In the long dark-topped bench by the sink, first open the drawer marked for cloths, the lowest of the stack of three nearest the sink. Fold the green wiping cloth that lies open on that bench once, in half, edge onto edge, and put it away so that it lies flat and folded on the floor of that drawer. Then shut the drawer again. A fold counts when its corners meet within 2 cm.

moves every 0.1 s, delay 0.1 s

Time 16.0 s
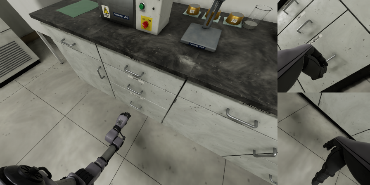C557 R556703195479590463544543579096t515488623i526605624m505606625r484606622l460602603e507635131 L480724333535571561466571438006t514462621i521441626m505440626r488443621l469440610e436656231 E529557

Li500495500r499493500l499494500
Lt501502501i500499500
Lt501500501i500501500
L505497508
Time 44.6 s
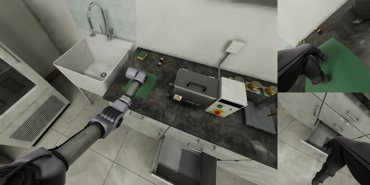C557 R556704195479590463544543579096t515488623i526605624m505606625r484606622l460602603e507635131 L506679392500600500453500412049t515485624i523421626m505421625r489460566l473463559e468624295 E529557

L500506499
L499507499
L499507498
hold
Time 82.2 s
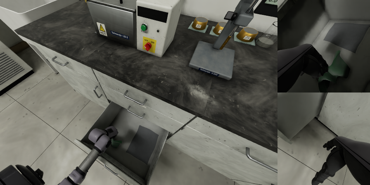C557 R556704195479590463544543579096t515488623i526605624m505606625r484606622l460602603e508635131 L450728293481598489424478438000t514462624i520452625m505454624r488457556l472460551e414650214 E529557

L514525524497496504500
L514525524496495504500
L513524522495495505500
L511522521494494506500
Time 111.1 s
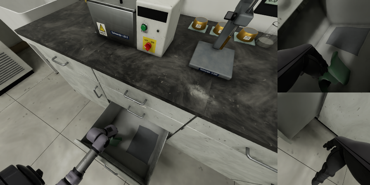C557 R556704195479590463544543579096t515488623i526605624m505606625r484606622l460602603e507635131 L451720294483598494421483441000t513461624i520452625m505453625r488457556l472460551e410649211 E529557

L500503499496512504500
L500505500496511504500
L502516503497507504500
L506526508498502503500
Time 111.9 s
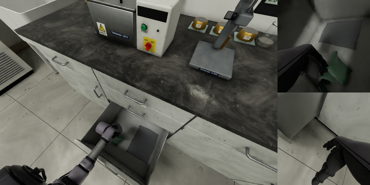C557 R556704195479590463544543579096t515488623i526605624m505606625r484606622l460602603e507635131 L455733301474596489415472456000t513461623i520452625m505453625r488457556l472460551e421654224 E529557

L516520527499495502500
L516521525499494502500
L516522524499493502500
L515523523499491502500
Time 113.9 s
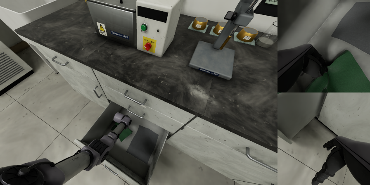C557 R556704195479590463544543579096t515488623i526605624m505606625r484606622l460602603e508635131 L470756324473593475434463435000t514461623i521452625m505453625r488457556l472460551e450651262 E529557

L498498501502492499500
L497497501502491499500
L497497502502491499500
L497497501502492499500
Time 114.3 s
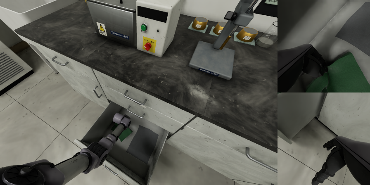C557 R556704195479590463544543579096t515488623i526605624m505606625r484606622l460602603e507635131 L469755325477594475442466426000t514461624i521452625m505453625r488457556l472460551e448652259 E529557

L498497502502492499500
L498497501502492499500
L498498501502491500500
L498498501502491500500
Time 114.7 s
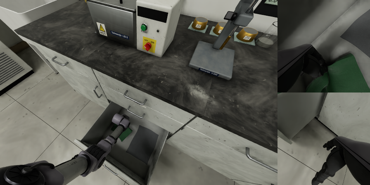C557 R556704195479590463544543579096t515488623i526605624m505606625r484606622l460602603e507635131 L468754325481595475451469419000t514461624i521452625m505454625r488457556l472460551e446653256 E529557

L498497502503491499500
L497497502503492499500
L497498501502492499500
L498497501502491499500
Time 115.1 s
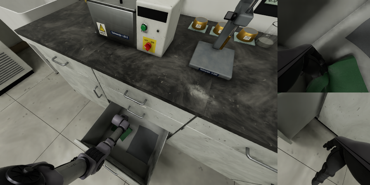C557 R556704195479590463544543579096t515488623i526605624m505606625r484606622l460602603e507635131 L467752326485596476461472412000t514461624i521452625m505454625r488457556l472460551e445654253 E529557

L498499502501492500500
L499501502500493500500
L501505504499497500500
L503509504496501501500
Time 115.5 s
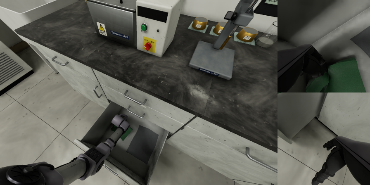C557 R556704195479590463544543579096t515488623i526605624m505606625r484606622l460602603e507635131 L467752327488596476470473408000t514461624i521451625m505454625r488457556l472460551e445654253 E529557

L505510505495503502500
L505510504495504501500
L505511504495504501500
L503509503495503501500
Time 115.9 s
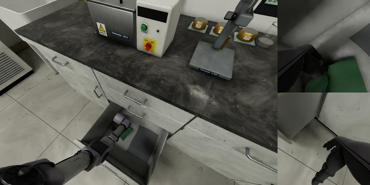C557 R556704195479590463544543579096t515488623i526605624m505606625r484606622l460602603e507635131 L469757328485594470466466412000t514461623i521451625m505454625r488457556l472460551e450651261 E529557

L502504501497502501500
L501502500
hold
hold
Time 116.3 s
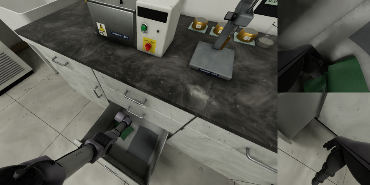C557 R556704195479590463544543579096t515488623i526605624m505606625r484606622l460602603e507635131 L469758329483593467465463414000t514461623i521451625m505454625r488457556l472460551e454647270 E529557

hold
hold
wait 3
L499493495501501499500
L497484491503502499500
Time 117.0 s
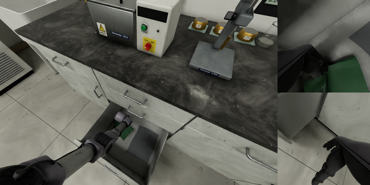C557 R556704195479590463544543579096t515488623i526605624m505606625r484606622l460602603e508635131 L469758329483593467465463414000t514461623i521451625m505454625r488457556l472460551e454647270 E529557

L495478488504503498500
L494470486505504498500
L494461486506506497500
L493457484506507497500
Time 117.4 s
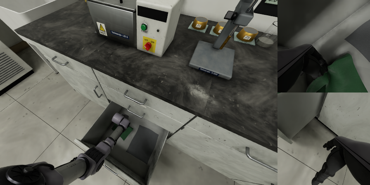C557 R556703195479590463544543579096t515488623i526605624m505606625r484606622l460602603e508635131 L468747325484595474459469414000t514461623i521451625m505454625r488457556l472460551e445654253 E529557

L491457481506507497500
L488460477505508497500
L486462473505508497500
L485464471504509498500
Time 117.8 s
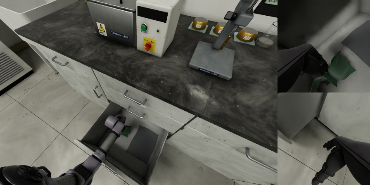C557 R556704195479590463544543579096t515488623i526605624m505606625r484606622l460602603e507635131 L464730317486598484449479417000t514461624i521452625m505454625r488457556l472460551e434656234 E529557

L484467471503509498500
L484476470501509499500
L483487469499509500500
L484496470498509502500
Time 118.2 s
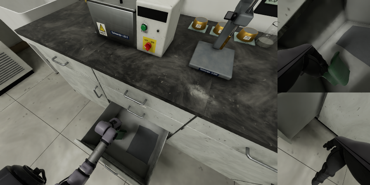C557 R556704195479590463544543579096t515488623i526605624m505606625r484606622l460602603e508635131 L457719305486598489438483423000t514461624i520452625m505454625r488457556l472460551e422654220 E529557

L485502471497508503500
L486505473497507502500
L487504476497506502500
L491502485498504502500
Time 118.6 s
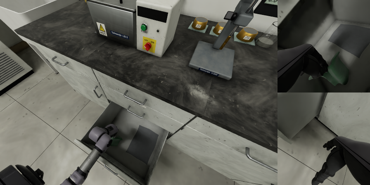C557 R556704195479590463544543579096t515488623i526605624m505606625r484606622l460602603e507635131 L451720293481597488431478431000t513461623i520452625m505453625r488457556l472460551e415650211 E529557

hold
hold
hold
hold
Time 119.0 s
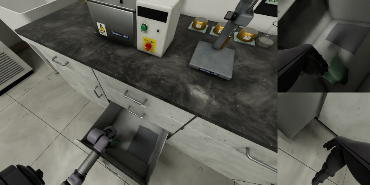C557 R556704195479590463544543579096t515488623i526605624m505606625r484606622l460602603e507635131 L449720291480597487430476433000t513461623i520452625m505453625r488457556l472460551e413649209 E529557

hold
hold
hold
hold
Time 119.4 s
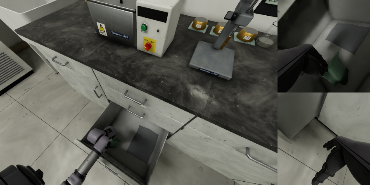C557 R556704195479590463544543579096t515488623i526605624m505606625r484606622l460602603e508635131 L449720291480597487430476433000t513461623i520452625m505453625r488457556l472460551e413649209 E529557

hold
hold
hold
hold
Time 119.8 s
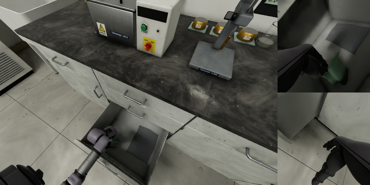C557 R556704195479590463544543579096t515488623i526605624m505606625r484606622l460602603e507635131 L449720291480597487430476433000t513461623i520452625m505453625r488457556l472460551e413649209 E529557

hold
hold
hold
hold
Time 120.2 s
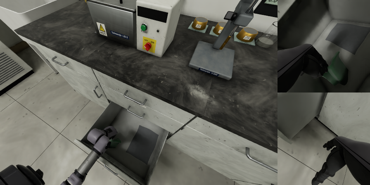C557 R556704195479590463544543579096t515488623i526605624m505606625r484606622l460602603e507635131 L449720291480597487430476433000t513461623i520452625m505453625r488457556l472460551e413649209 E529557

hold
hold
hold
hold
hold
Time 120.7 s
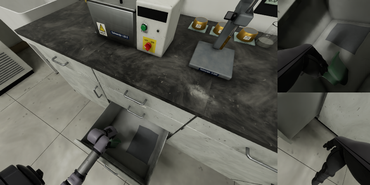C557 R556704195479590463544543579096t515488623i526605624m505606625r484606622l460602603e507635131 L449720291480597487430476433000t513461623i520452625m505453625r488457556l472460551e413649209 E529557

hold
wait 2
L503498505503499497500
L505495510507497493500
L506493514510496491500
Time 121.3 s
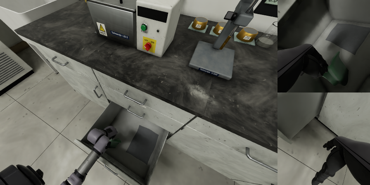C557 R556704195479590463544543579096t515488623i526605624m505606625r484606622l460602603e507635131 L449720291480597487430476433000t513461623i520452625m505453625r488457556l472460551e413649209 E529557

L507493515511495491500
L508493516511495491500
L508494515511495491500
L508494515511495490500
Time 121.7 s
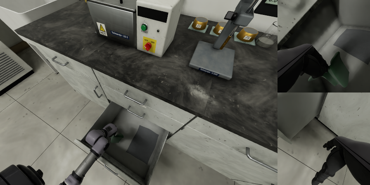C557 R556704195479590463544543579096t515488623i526605624m505606625r484606622l460602603e508635131 L453717297492600499432494426000t514461624i520452625m505454625r488457556l472460551e411648208 E529557

L507494515511495490500
L506494513509496492500
L505495511508497494500
L504497507505498496500
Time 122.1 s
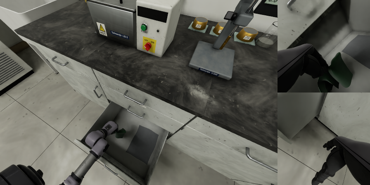C557 R556704195479590463544543579096t515488623i526605624m505606625r484606622l460602603e508635131 L457715304506599516439516422000t514462624i520452625m505454624r488457556l472460551e410647207 E529557

hold
hold
hold
hold
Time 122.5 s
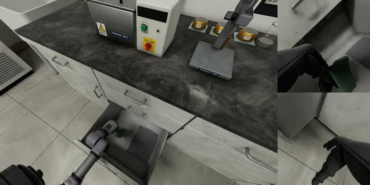C557 R556704195479590463544543579096t515488623i526605624m505606625r484606622l460602603e507635131 L458714306510598520441522422000t514462624i520452625m505454624r488457556l472460551e411647207 E529557

hold
hold
hold
hold
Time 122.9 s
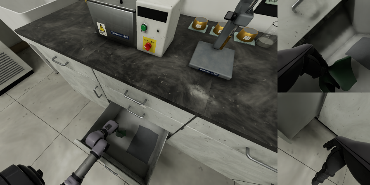C557 R556704195479590463544543579096t515488623i526605624m505606625r484606622l460602603e507635131 L458714306509598520441522422000t514462624i520452625m505454624r488457556l472460551e411647207 E529557

hold
hold
L497502495497500502500
L495504490494501505500
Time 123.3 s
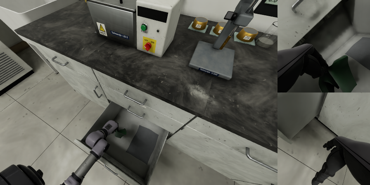C557 R556704195479590463544543579096t515488623i526605624m505606625r484606622l460602603e507635131 L458714306509598520441522422000t514462624i520452625m505454624r488457556l472460551e411647207 E529557

L493504487493502506500
L493504487492502506500
L493504487492502506500
L493505487492502507500
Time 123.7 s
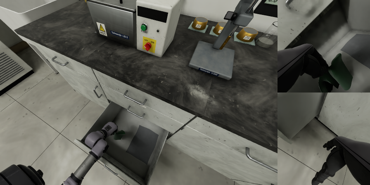C557 R556704195479590463544543579096t515488623i526605624m505606625r484606622l460602603e507635131 L455716301502599510438510422000t514462624i520452625m505454624r488457556l472460551e410647206 E529557

L493505487492502507500
L493504487492501506500
L493504487492501506500
L493505486492502506500
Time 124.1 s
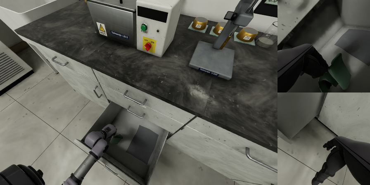C557 R556704195479590463544543579096t515488623i526605624m505606625r484606622l460602603e507635131 L451717295493600499436495423000t514461624i520452625m505454625r488457556l472460551e410647206 E529557

L494505488493502506500
L495503490494502505500
L497502494496501503500
hold
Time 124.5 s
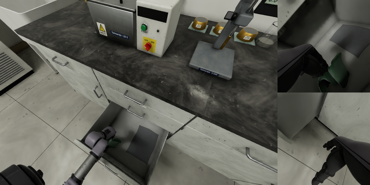C557 R556704195479590463544543579096t515488623i526605624m505606625r484606622l460602603e507635131 L448719290485598490435482426000t514461624i520452625m505454625r488457556l472460551e411647205 E529557

L499500500
hold
hold
hold
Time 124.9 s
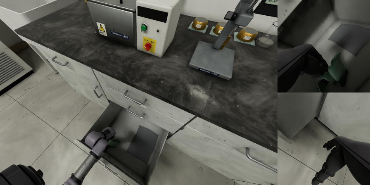C557 R556704195479590463544543579096t515488623i526605624m505606625r484606622l460602603e507635131 L448719289484598488435481426000t514461624i520452625m505454625r488457556l472460551e411647205 E529557

hold
hold
hold
L502508503499504501500
